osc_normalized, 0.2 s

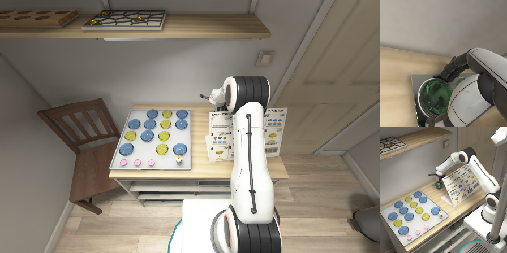R 787 -62 35, 1 -1 -100, 81 -59 1, 101, tips 21 5 177, 33 128 178, 9 128 178, -14 58 93, -31 56 84. Base. Head 0 50. Camera 19 156 828, 64 0 -77, 0 -100 0

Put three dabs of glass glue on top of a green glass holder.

[0.000, 0.001, 0.031, 0.000, 0.000, 0.000, -0.48, 0.000, 0.000, 0.000, 0.000, 0.000, 0.000, 0.000, 0.000, 0.000, 0.000, 0.000, 0.000, 0.005, -0.007, -0.001, 0.000, 0.000, 0.000, 0.000, 0.000]
